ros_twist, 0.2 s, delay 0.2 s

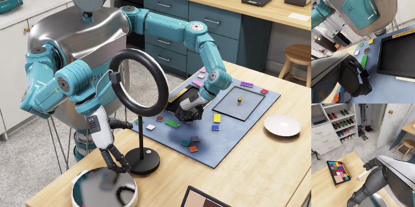R 632 -433 328, 25 61 -75, 50 -75 -44, 96, tips 15 -12 123, 21 106 124, 4 106 125. L 492 87 28, 0 0 -100, 71 71 0, 12, tips 18 -27 107, 18 -65 107, 6 -44 70. Base. Camera 1173 -1025 1010, -50 66 -57, 80 60 -1

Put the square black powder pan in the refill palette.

right_twist: {linear: {x: 0.000, y: 0.000, z: 0.000}, angular: {x: 0.00, y: 0.00, z: 0.00}}
right_gripper: {position: 0.096}
right_thumb: {thumb_x: 0.000, thumb_y: 0.000, thumb_z: 0.000}
right_index: {index_x: 0.000, index_y: 0.000, index_z: 0.000}
right_middle: {middle_x: 0.000, middle_y: 0.000, middle_z: 0.000}
left_twist: {linear: {x: -0.091, y: 0.227, z: 0.005}, angular: {x: 0.06, y: 0.08, z: 0.70}}
left_gripper: {position: 0.000}
left_thumb: {thumb_x: 0.000, thumb_y: 0.000, thumb_z: 0.000}
left_index: {index_x: 0.000, index_y: 0.000, index_z: 0.000}
left_middle: {middle_x: 0.000, middle_y: 0.000, middle_z: -0.007}
cmd_vel: {linear: {x: 0.000, y: 0.000}, angular: {z: 0.00}}
